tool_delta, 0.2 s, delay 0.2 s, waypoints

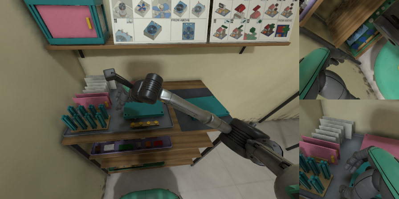R -127 319 302, -56 82 -6, -10 0 99, 32, tips 15 23 124, 24 71 125, 6 70 125, -10 40 66, -21 39 59. L -248 815 -107, -7 100 3, 1 3 -100, 96, tips 15 12 123, 21 -106 124, 4 -106 125, -13 -107 122, -28 -104 102. Base. Head -6 36. Camera 1283, 1 70 72, 100 -2 0

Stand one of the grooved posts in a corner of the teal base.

R532489551499511500501t500499500i500499500r501500500l500500501 L500500500t500500500i500500500m500500500 B499500500
